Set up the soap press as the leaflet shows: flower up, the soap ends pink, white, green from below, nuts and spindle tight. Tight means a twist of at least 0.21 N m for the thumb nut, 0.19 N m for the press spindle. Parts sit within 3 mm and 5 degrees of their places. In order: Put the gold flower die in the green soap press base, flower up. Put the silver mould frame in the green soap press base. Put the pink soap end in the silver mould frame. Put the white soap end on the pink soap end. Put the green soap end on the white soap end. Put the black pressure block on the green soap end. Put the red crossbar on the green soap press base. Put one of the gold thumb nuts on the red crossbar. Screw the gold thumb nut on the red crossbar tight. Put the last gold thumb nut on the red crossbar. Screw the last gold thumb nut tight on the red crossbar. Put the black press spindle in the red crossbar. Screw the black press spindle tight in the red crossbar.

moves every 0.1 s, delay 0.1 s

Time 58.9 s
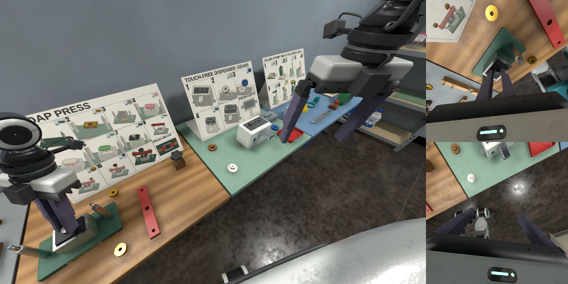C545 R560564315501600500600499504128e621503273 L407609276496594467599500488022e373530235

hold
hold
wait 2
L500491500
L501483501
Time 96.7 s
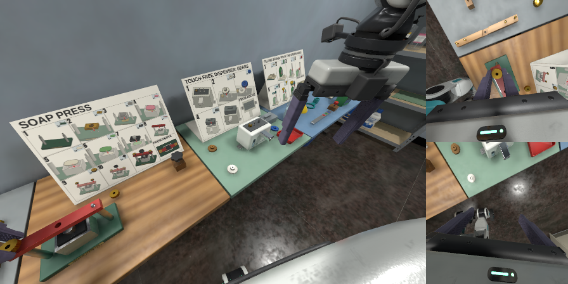C545 R560566315501600500600499504128e621504273 L391599266499600500463500593028e368541194

L500500500500543500500
L500500500500552500500
L500500500500553500500
L500500500500553500500
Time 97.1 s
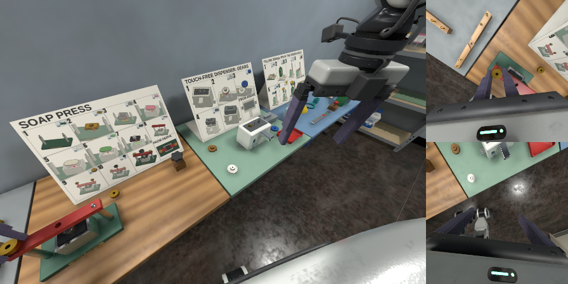C545 R560566315501600500600499504128e621504273 L392599266499600500534500594028e368541194

Re499500500 L500500501500553500500e500496499
L501500501500553500500
L501500501500553500500
L501500501500554500500
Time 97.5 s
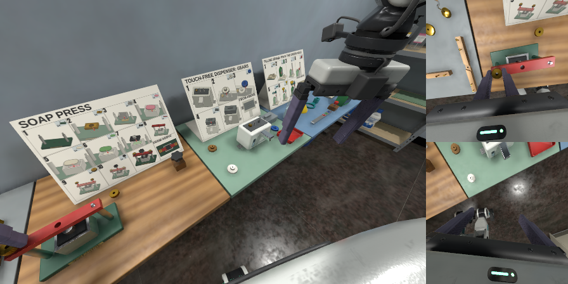C545 R560566315501600500600499504128e621503273 L393599265500600500592500540028e368540194

L501500501500554500500
L501500501500553500500
L502500501500553500500
L502500501500554500500
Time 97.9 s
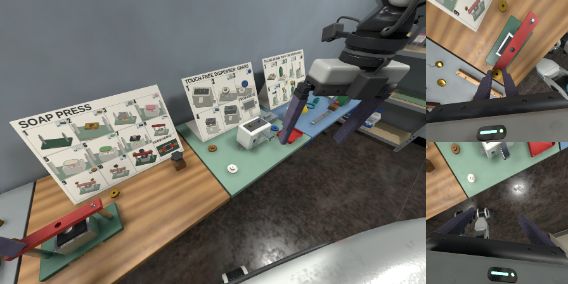C545 R560566315501600500600499504128e621503273 L393599264500600501592500461028e368540194

L502500501500554499500
L502500501500554499500
L502500501500553500500
L502500501500553500500
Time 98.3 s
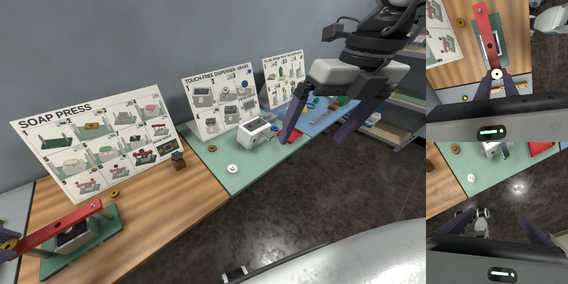C545 R560566315501600500600499504128e621504273 L391599263500600500535500406028e368540194

L502500501500554499500
L502500501500554499500
L502500501500553500500
L502500501500553500500
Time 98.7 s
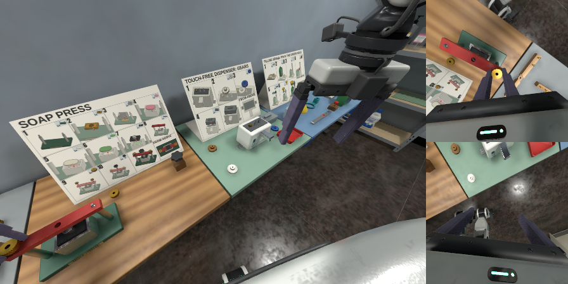C545 R560566315501600500600499504128e621504273 L390599263500600500455500411028e368541194

L502500500500554500500e500497501
L501500500499554500500
L501500500499552500500
L501500500500542500500
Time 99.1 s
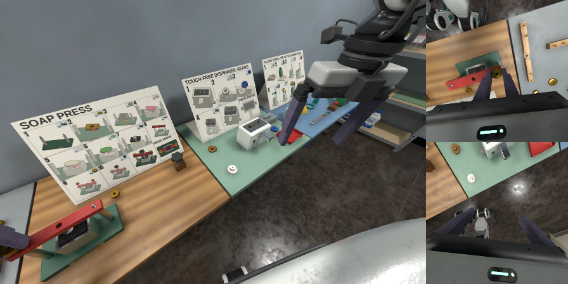C545 R560567315501600500600499504128e621504273 L389600264500600499404500471028e368541194

L501500500500529500515
L501500500500516500510
hold
hold
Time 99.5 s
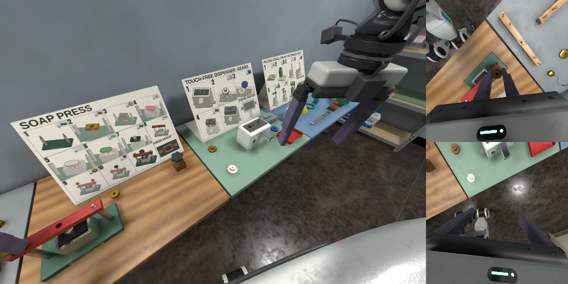C545 R560567315501600500600499504128e621504273 L389600265500600499400500499030e368541194

hold
hold
hold
hold
L500500500500478500500
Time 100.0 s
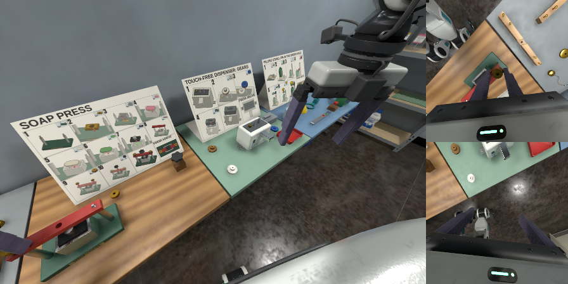C545 R560566315501600500600499504128e621504273 L389600265500600500400500498038e368541194

L500500500500456500500
L500500500500448500500
L500500500500448500500
L500500500500448500500
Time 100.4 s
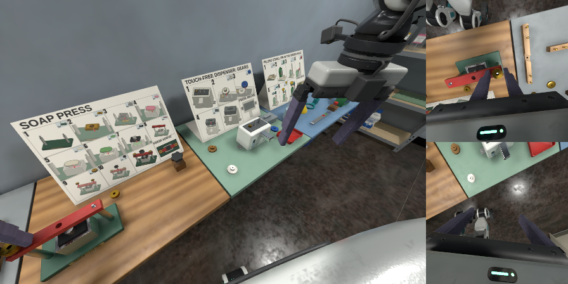C545 R560566315501600500600499504128e621504273 L390600264500600500426500432038e368541194

L500500500500448500500
L500500500500448500500
L500500500500448500500
L500500500500448500500
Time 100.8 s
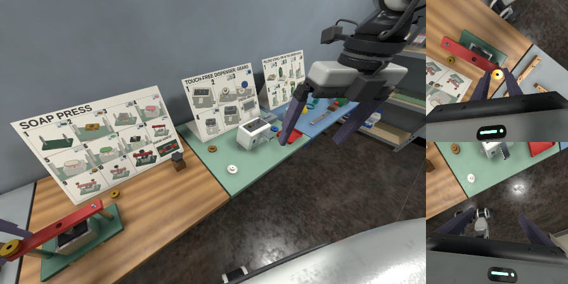C545 R560567315501600500600499504128e621504273 L391600263501600500497500400038e368541194

L500500500500448500500
L500500500500448500500
L500500500500447500500
L500500500500447500500
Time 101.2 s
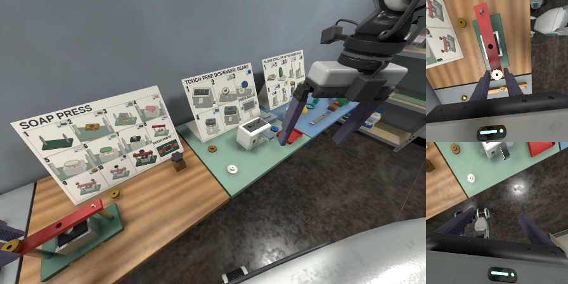C545 R560567315501600500600499504128e621504273 L392600263500600501570500429038e368542194

L500500500500448500500
L500500500500448499500
L500500500500448499500
L500500500500448500500e499497500
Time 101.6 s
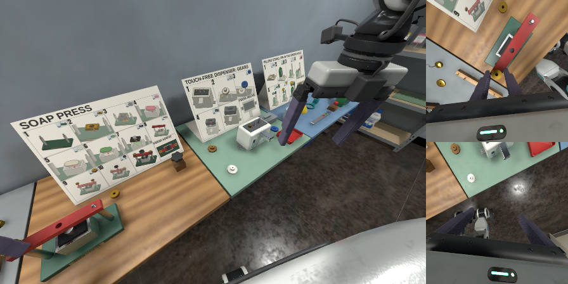C545 R560566315501600500600499504128e621504273 L393600265500600501600500500038e368542194

L500500500500448500500
L500500500500448500500
L500500500500448500500
L501500500500448500500
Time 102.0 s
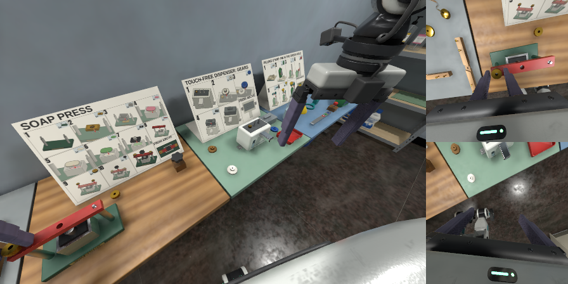C545 R560567315501600500600499504128e621504273 L392601266499600501569500572038e368542194

L501500500500448499500
L500500500500448499500
L499500499500448500500
L500500499500448500500
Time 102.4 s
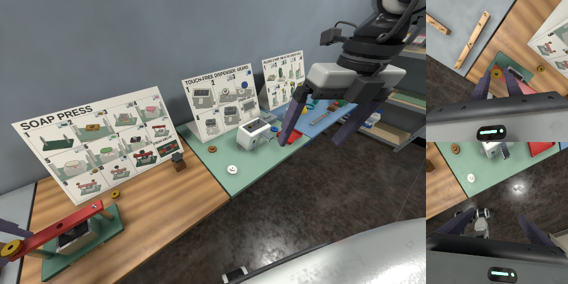C545 R560567315501600500600499504128e621504273 L391601266499600500497500600038e368542193

L500500500500450500500
L500500500500459500500
L500500500500471500500
L500500500500484500500
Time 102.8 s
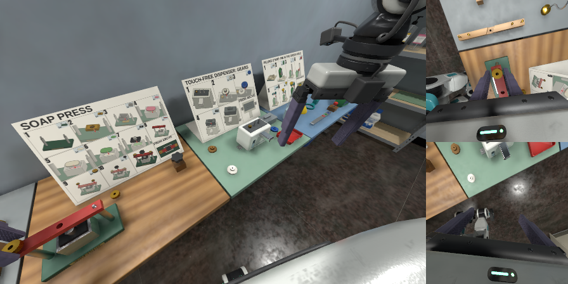C545 R560567315501600500600499504128e621504273 L390601266499600500439500580038e368542194

hold
hold
L500500500500501500462
hold
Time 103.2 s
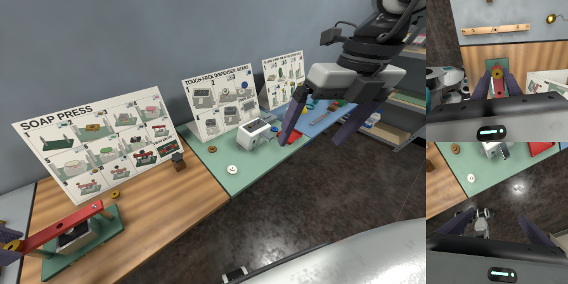C545 R560567315501600500600499504128e621504273 L390601266499600500436500577038e368542194

hold
hold
hold
hold
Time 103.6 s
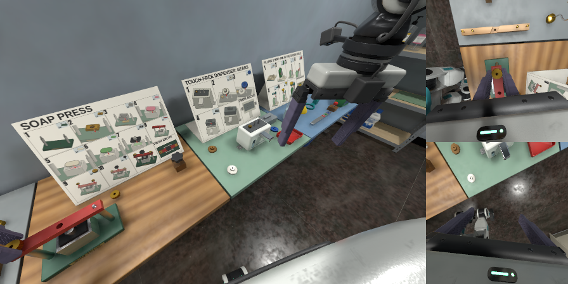C545 R560567315501600500600499504128e621504273 L390601266499600500436500577029e368542194

L500500499500503500500
L500500499500521500500
L500500500500540500500
L500500500500548500500
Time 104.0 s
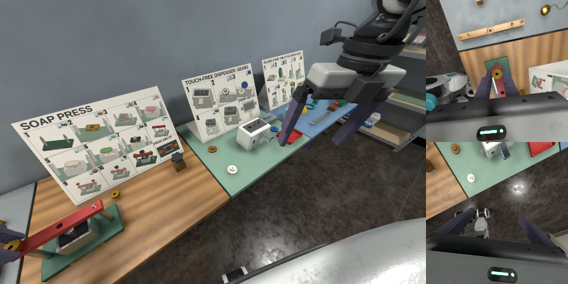C545 R560567315501600500600499504128e621504273 L391601266499600500463500593029e368542193

L500500500500549500500
L500500500500549500500
Re499500500 L501500500500550500500e500497500
L501500500500550500500
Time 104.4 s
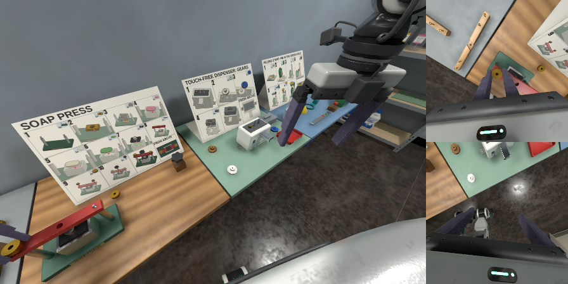C545 R560567315501600500600499504128e621504273 L392600266499600501537500593029e368542193

L501500500500549500500
L501500500500549500500
L501500500500550500500
L501500501500550500500
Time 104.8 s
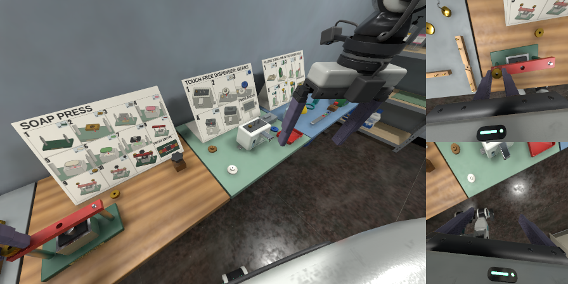C545 R560567315501600500600499504128e621504273 L393600265500600501591500542029e368542193

L501500501500550500500
L501500501500550500500
L501500501500550500500
L501500501500550500500
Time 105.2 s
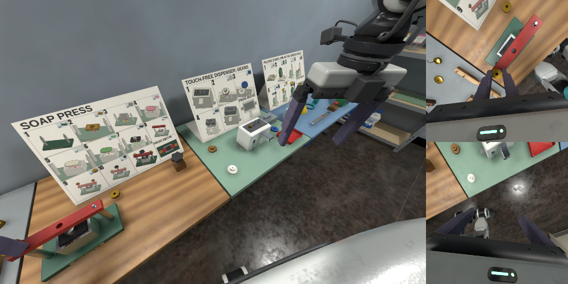C545 R560567315501600500600499504128e621504273 L393600264501600500595500468029e368542193

L501500501500549500500
L501500500500549500500
L501500500500550500500
L502500500500550500500
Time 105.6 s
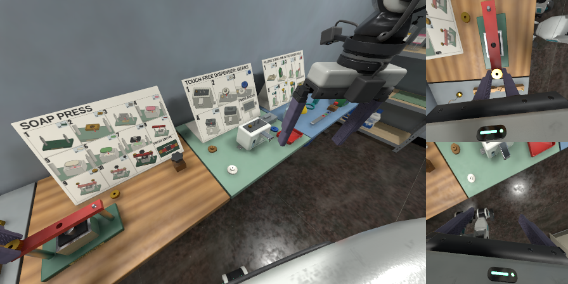C545 R560567315501600500600499504128e621504273 L392600263500600500547500412029e368542194

L502500501500550500500
Re499500500 L502500500500550499500e500497499
L502500500500549499500
L502500500500545499500
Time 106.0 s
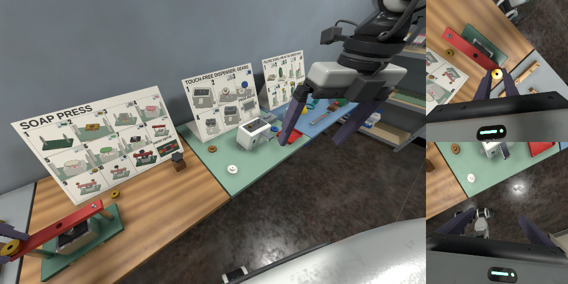C545 R560567315501600500600499504128e621504273 L390600263500600499474500403029e368541194

L502500500500540499500
L502500500500534500500
L501501500500528500500
L500500501500522500500
